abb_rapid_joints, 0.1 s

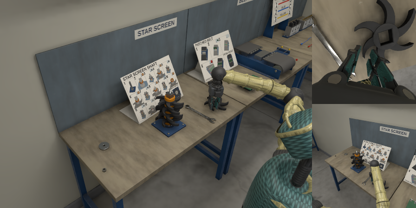R joints 151 86 47 114 101 105 85, 549 -557 46, 0 -1 -100, -84 -54 0, 28. Torso joints 332. Base. Camera 212 806 1062, 39 -70 -60, -87 -49 0
MoveAbsJ [151.2,85.6,47.0,113.5,100.8,105.2,84.6], vmax, fine, tool0;
g_MoveTo 27.8;
Set_torso [332.2];
Set_base [0.0,0.0,0.0];

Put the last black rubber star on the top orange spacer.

MoveAbsJ [148.9,86.4,47.4,114.7,99.6,103.6,85.2], vmax, fine, tool0;
Set_base [0.1,0.1,0.0];
